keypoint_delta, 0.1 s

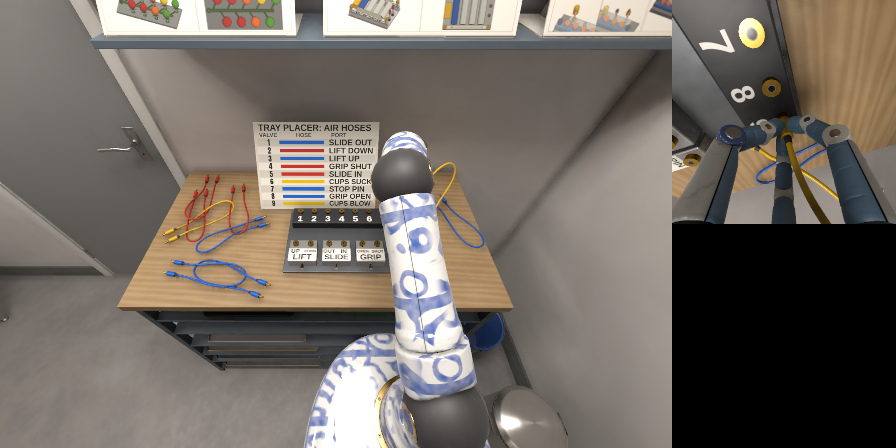R 251 663 633, 20 97 12, 69 -22 68, 7, tips 0 -8 145, 10 6 146, -12 7 147. Base. Head 0 50. Camera 733, 0 77 64, 100 0 0

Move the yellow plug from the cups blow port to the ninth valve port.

R500506501505499504495502494t501509495i483491489m518491489 B500500500
